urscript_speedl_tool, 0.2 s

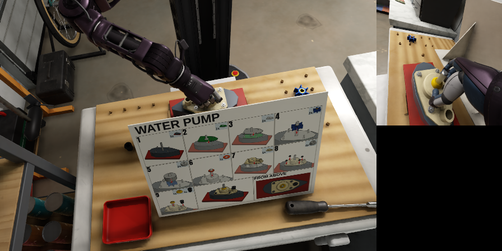R -10 637 424, 18 95 24, 80 0 -60, 24, tips 13 14 90, 14 65 91, 5 37 62, -8 34 56, -18 33 50. Base. Camera 737, -10 88 46, 99 11 0

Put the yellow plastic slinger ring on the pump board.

speedl(in_tool([0.000, 0.000, 0.000, 0.00, 0.00, 0.00]), a=5)
rq_move(202)
set_thumb([0.005, 0.046, -0.001])
set_index([0.005, -0.048, 0.000])
set_middle([0.000, 0.000, 0.000])
set_ring([0.000, 0.000, 0.000])
set_little([0.000, 0.000, 0.000])
set_base([0.000, 0.000, 0.00])
